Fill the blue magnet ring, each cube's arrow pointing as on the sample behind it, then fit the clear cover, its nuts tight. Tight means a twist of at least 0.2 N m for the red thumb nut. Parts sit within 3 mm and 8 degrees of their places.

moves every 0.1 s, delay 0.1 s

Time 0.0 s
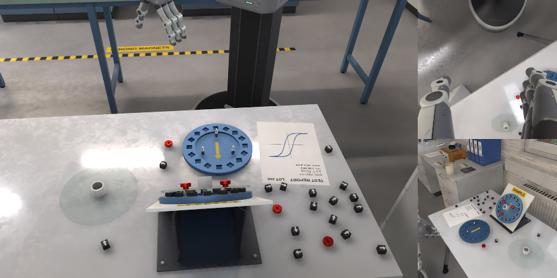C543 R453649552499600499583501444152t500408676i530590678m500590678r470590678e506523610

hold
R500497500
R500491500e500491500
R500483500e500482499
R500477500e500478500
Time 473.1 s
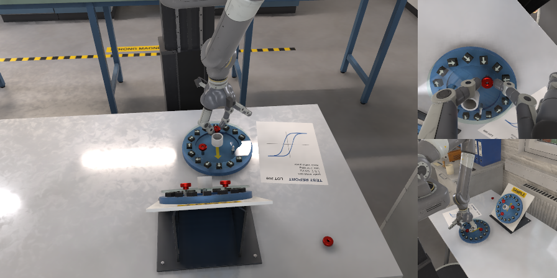C543 R505702479500600498576501565024t500475676i530625657m500522678r470625657e527543447

Rt500528487i500493506m500460478r500491508
Ri500492506m500461479r500491507
Rt500527488i500492506m500461479r500492506
R500500500500501500500i500492506r500492506
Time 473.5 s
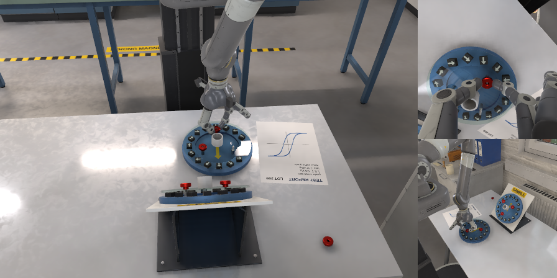C543 R505702479500600498576501565020t500477675i530618663m500520677r470617664e527543447

R500500501500504500500i500492505r500492505
R500500501500505500500i500492505r500492505
R500499501500505500500i500492505
R501499501500505500500i500492505r500494504
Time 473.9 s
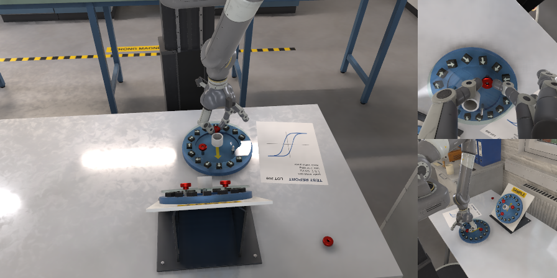C543 R505702479500600498579501561019t500477675i530607670m500520677r470607670e525544446

R500499501500505500500r500494503
R500499501500506500500
R500499501500506500500
R500499500500505500500r500497501
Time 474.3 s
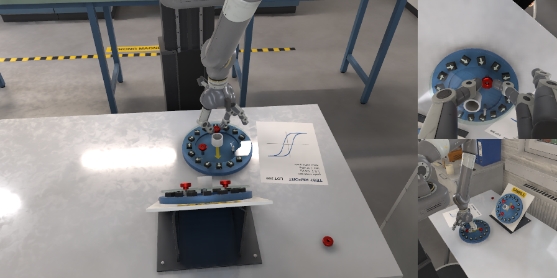C543 R505702479500600498584501554019t500477675i530600675m500520677r470600674e524543446

R500499500500505500500r500496502
R500499500500505500500
R500499500500505500500
R500499500500504500500
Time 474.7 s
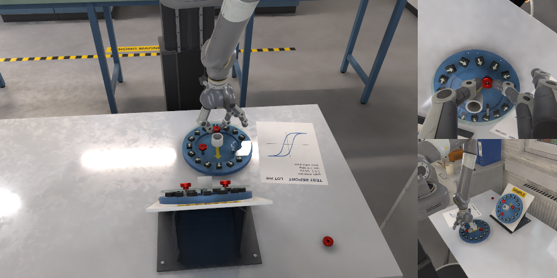C543 R505702479500600498588501548019t500477675i530600675m500520677r470597676e522543445

hold
R500499500500501501500
hold
hold
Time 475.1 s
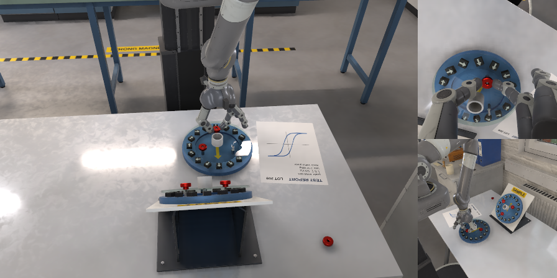C543 R505702479500600498590501544019t500477675i530600675m500520677r470596676e522543445

R500499500500505500500
R500499500500510500500
R500499500500511500500e487500495
R500499500500511500500e487500495
